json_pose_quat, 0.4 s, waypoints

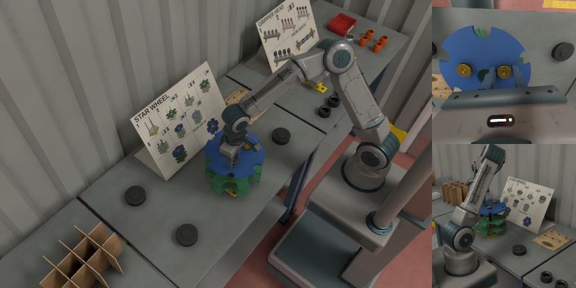R 432 332 203, -1 0 -100, -12 99 0, 37. Base. Camera -12 969 1308, 38 -47 -80, -76 -65 1
{"arm": {"position": [0.432, 0.332, 0.203], "rotation": [0.005, 0.062, -0.998, 0.001], "gripper": 0.037}, "base": [0.000, 0.000, 0.000]}

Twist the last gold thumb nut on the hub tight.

{"arm": {"position": [0.432, 0.333, 0.203], "rotation": [0.005, 0.003, -1.000, 0.001], "gripper": 0.000}}
